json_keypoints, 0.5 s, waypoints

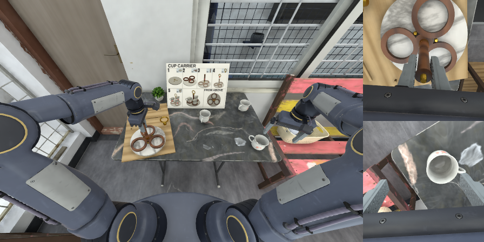R 372 -455 436, 0 0 -100, 42 91 0, 110. L 435 190 416, 1 0 -100, -100 9 -1, 20. Base. Head 0 48. Camera 51 -1 896, 67 0 -75, 0 -100 0
{"right": {"points": [372.7, -454.8, 556.5, 345.4, -513.8, 436.5, 399.4, -395.6, 436.4]}, "left": {"points": [434.4, 190.3, 536.2, 415.1, 192.3, 416.0, 455.4, 188.6, 416.3]}, "base": [0.0, 0.0, 0.000], "head": [-0.002, 0.839]}

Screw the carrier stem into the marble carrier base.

{"right": {"points": [372.6, -454.7, 556.5, 345.3, -513.8, 436.5, 399.4, -395.6, 436.4]}, "left": {"points": [434.0, 190.1, 536.4, 430.7, 199.4, 416.4, 438.3, 180.5, 416.5]}, "base": [0.0, 0.1, 0.000], "head": [0.001, 0.839]}
